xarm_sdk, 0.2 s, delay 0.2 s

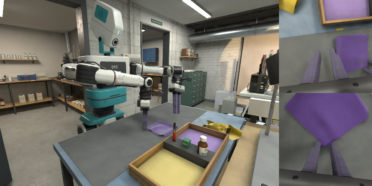R 411 9 17, -1 1 -100, 63 -78 -2, 26. L 507 191 81, 17 -25 -95, 0 -97 26, 24. Base. Camera 892 -532 364, -68 70 -20, 72 70 -1
right.set_servo_cartesian([410.8, 9.1, 17.3, -179.0, 0.3, 38.7])
right.set_gripper_position(174)
left.set_servo_cartesian([506.9, 191.5, 81.5, 164.9, -9.7, 2.6])
left.set_gripper_position(161)
base.move(0.0, 0.0, 0.0)

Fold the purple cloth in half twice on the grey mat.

right.set_servo_cartesian([411.5, 10.4, 18.3, -177.6, 0.3, 38.7])
left.set_servo_cartesian([506.9, 191.4, 81.6, 165.0, -9.7, 2.6])
base.move(-0.1, 0.0, 0.0)
